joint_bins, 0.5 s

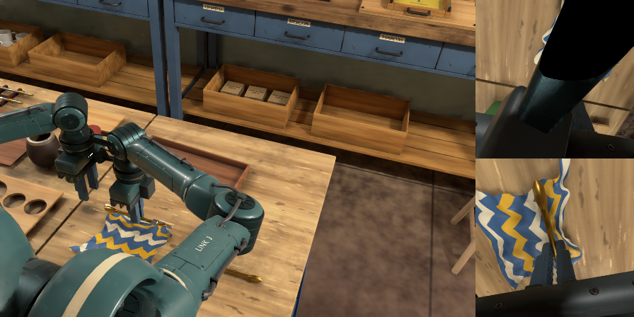R joints 71 9 -82 78 71 -90 -23, 476 10 47, 0 0 -100, 100 1 0, 7. L joints 64 30 -68 95 68 -100 -31, 475 128 87, 0 0 -100, -100 0 0, 30. Torso joints 387. Base. Camera -148 -415 816, 74 23 -63, 33 -94 4

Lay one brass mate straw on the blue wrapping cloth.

125 126 126 125 126 131 127 11 128 128 128 128 128 128 128 69 128 128 128 128
